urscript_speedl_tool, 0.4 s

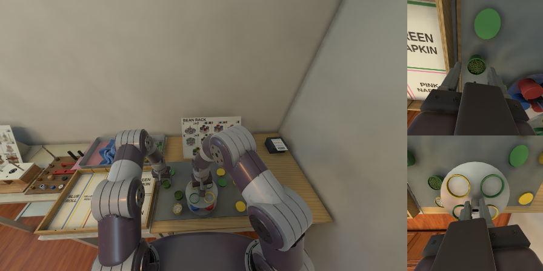R -10 711 350, 0 100 0, 97 0 23, 21. L -233 796 439, 0 100 0, 100 0 -3, 62. Base. Camera 864, 0 69 72, 100 0 0

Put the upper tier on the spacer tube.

speedl(in_tool([-0.001, 0.002, 0.044, -0.01, -0.01, -0.02]), a=5) # right
rq_move(226) # right
speedl(in_tool([0.000, 0.000, 0.000, 0.00, 0.00, 0.00]), a=5) # left
rq_move(86) # left
set_base([0.000, 0.000, 0.000])
